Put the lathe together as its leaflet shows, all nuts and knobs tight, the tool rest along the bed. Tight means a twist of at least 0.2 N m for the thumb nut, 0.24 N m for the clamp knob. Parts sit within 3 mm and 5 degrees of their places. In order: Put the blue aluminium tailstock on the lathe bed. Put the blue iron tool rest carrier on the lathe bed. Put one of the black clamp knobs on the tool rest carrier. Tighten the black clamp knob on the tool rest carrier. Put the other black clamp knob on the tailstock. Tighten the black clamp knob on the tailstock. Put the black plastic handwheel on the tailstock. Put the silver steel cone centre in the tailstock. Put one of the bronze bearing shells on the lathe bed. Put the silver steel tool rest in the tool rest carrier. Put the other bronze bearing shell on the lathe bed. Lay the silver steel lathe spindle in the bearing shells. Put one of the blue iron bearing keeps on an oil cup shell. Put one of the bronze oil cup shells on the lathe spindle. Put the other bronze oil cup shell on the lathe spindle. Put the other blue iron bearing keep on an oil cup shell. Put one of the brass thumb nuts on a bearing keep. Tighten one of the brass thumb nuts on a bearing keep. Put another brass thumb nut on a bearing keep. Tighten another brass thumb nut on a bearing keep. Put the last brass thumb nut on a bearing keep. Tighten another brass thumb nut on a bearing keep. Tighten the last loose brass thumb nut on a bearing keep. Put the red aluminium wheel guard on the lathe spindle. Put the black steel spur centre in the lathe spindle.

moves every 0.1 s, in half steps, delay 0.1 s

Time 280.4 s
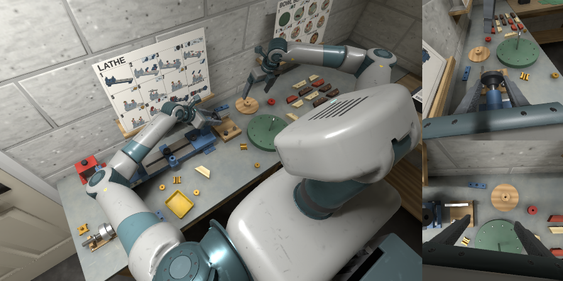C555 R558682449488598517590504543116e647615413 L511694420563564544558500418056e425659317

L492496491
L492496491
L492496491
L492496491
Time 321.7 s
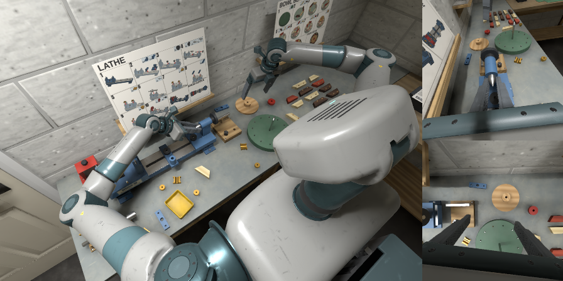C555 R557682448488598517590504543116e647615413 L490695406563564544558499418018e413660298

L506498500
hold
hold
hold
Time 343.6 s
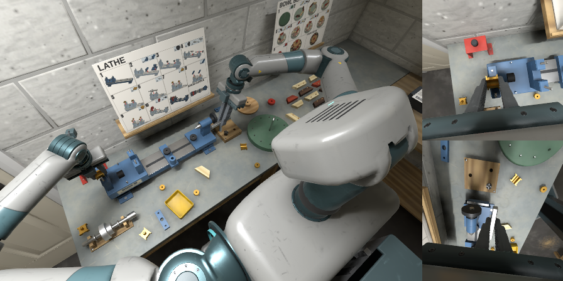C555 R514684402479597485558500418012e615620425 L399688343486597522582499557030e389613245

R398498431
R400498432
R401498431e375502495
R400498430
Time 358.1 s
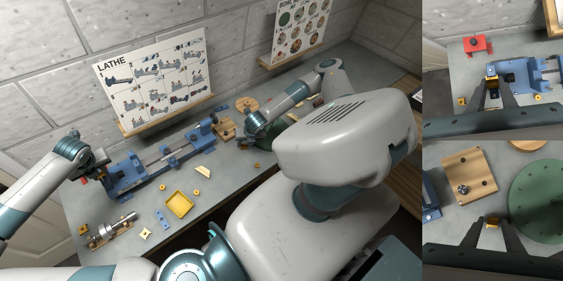C555 R546725403498597526600500507048e619632422 L400690343485596522582500558030e389615246

R503506500 L500510497
R503506500 L500510497
R500508500 L500510497
R500508500 L500510497
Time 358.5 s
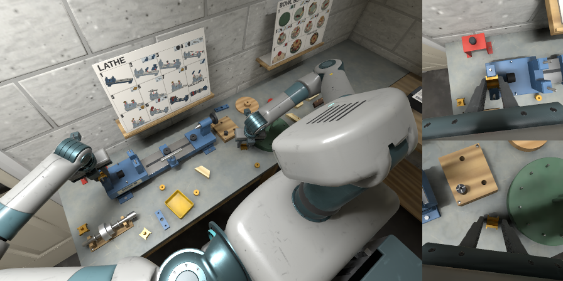C555 R547726403498597526600500507048e619632422 L400692343485596522582500558030e389616246

R500508500500500500503 L500510497
R501506498 L500508497
R501506498500500500495 L498508499
hold
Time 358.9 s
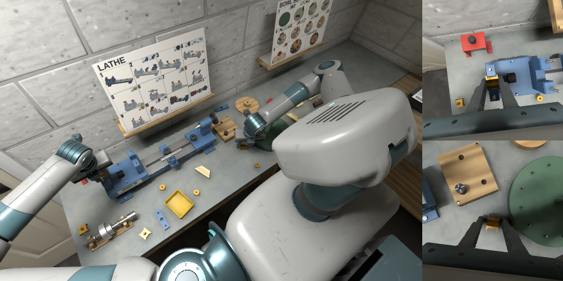C555 R547728403498597526600500507051e619633422 L400694343485596522582500558030e389616246

R501502498 L498504499
L500502497
hold
hold
L501498498500500500500
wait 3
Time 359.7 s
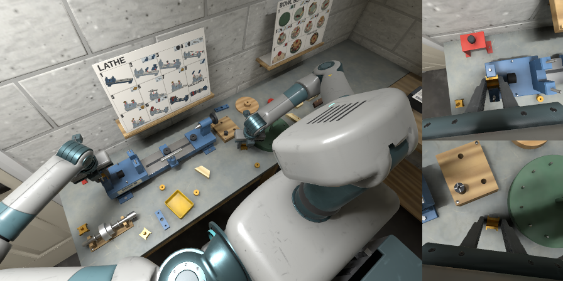C555 R547728403498597526600500507046e619634422 L400695343485596522582500558030e389617246

hold
R501500498
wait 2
R501498498500500500460 L501498498500500500514
R501498498500500500460
R501498498500500500460
R501498498500500500490
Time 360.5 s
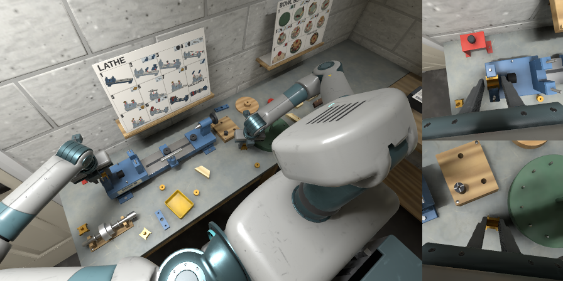C555 R547729403498597526600500507031e619634422 L400695343485596522582500558044e389617246

R501498498500500500490
R501498498500500500490
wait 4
R503478497 L501492498
R503456497 L503482497
R498422496 L503468497
R491400492 L503458497500500500504
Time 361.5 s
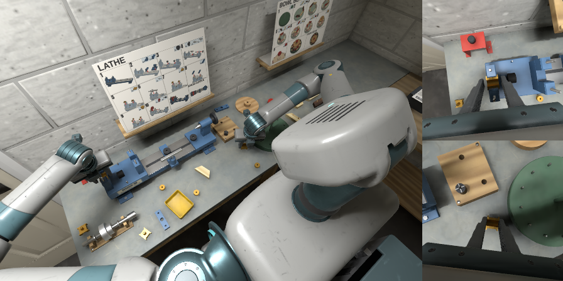C555 R547726403498597526600500507031e619632422 L400694343485596522582500558044e389616246

R469396478500496500500 L503450497
R446404464501490498500e429450521 L502448494
R426418455501486498500 L503450487
R415428448501484498500 L504456477498500499500
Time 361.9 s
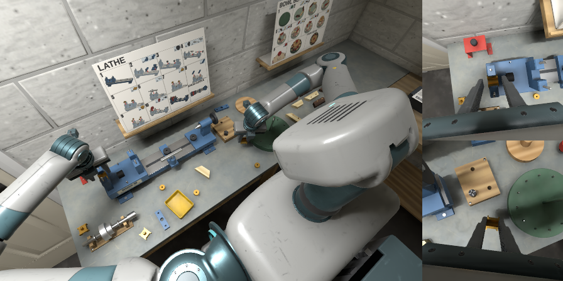C555 R543710401497597526600500509031e616625424 L400687342485596522582500558048e389614245

R409436443500482500500 L507466464497500497500
R408438442500482500500 L511478454494500498500
R406438443500482500500e377462502 L513488448493500496500
R405438445500482500500 L514496446493500496500
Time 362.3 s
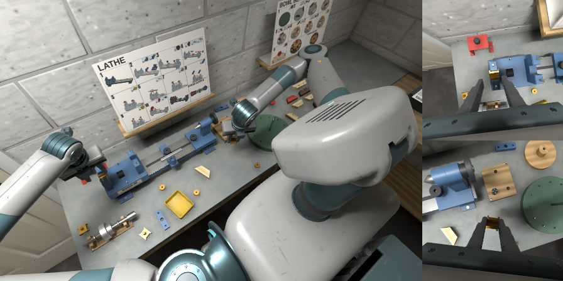C555 R528699392496596526598499519031e596619427 L401681338486597520582500557048e389611241

R404442446499482502500 L514500446494500495500
R404446446499482502500 L513502445493500496505
R401450449499482502500 L512502447493500496500
R399454452500484500500 L512502447493500496500
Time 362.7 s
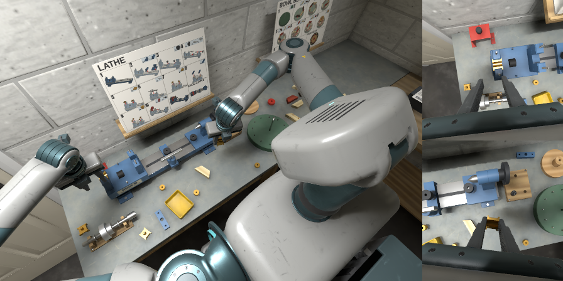C555 R512690383493597525596499529031e576613425 L402681329488598517582500558053e390611235

R392462460500484500500e394474470 L512504447494500495500
R387470466502486501500 L513506445494500495500
R384476469500486503500 L513510445492500493500
R383480471500486503500 L512516447491500495503
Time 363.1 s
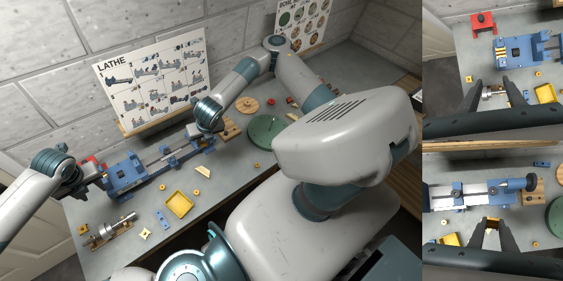C555 R494683376492597524593499537031e558608420 L404682320491599513582500557053e391611228

R384480472500486503500 L512522449491500495500
R383480473500486503500 L512526452491500495496
R383480473500486503500 L511528457491500495500
R383480473500486503500 L511530459493500496500
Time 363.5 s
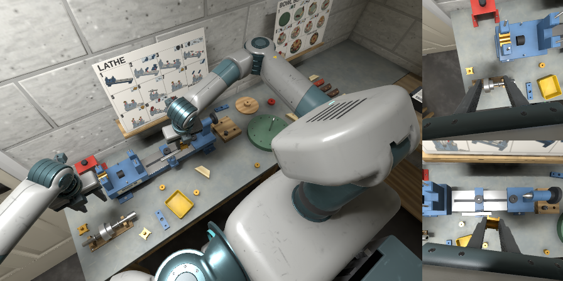C555 R474680372489597524590499544031e543607414 L405685312494599509582500557052e393612223

R383480473502486501500 L510534461494500495500
R385480475502486501500 L510538461494500495500
R382480475502486501500 L508538462494500495500
R379482475500486503500 L508538462491500495504
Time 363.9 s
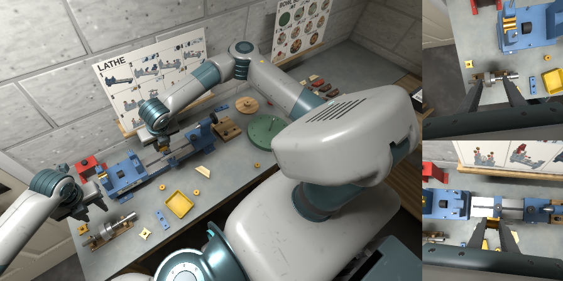C555 R454678367488597523586499551031e529605404 L407691305497600505582500557052e394614219

R379490475500490503500 L509540468
R385502478500492503500 L507542474494500498497
R409528483 L506542481497500497500
R441552489 L503538490
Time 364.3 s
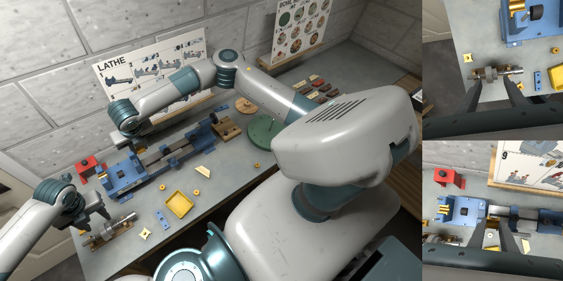C555 R434676363487597521582499557031e516605393 L407698300499600501582500557055e394616217

R473558495 L504530495
R493550499 L504520501
R502530501 L504510501
hold
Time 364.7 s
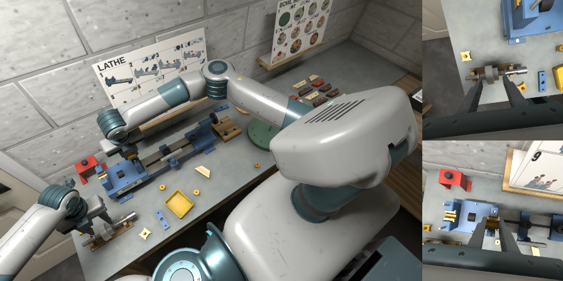C555 R426684361486597522582499557031e511611387 L407704299500600500582500557053e394617217

hold
R504498498 L503498500
hold
hold
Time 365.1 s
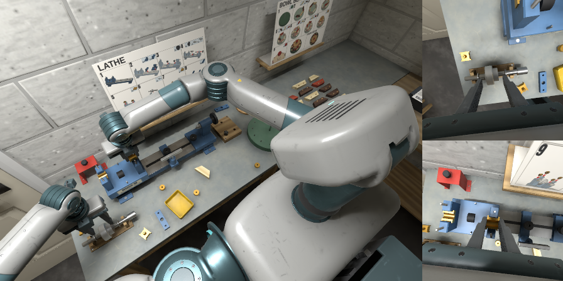C555 R426686361485597522582499557031e511612387 L408705299500600500582500557053e394617217

hold
hold
R507496501 L504496501
L506496502
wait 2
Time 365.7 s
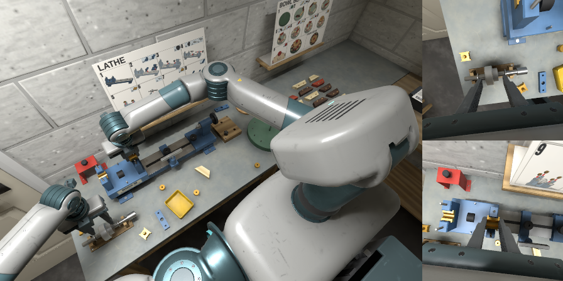C555 R427686362485597522582499557031e511612387 L408705299500600500582500557053e394617217

hold
hold
R501498498 L501500498
R501500498
R501502498 L500504497
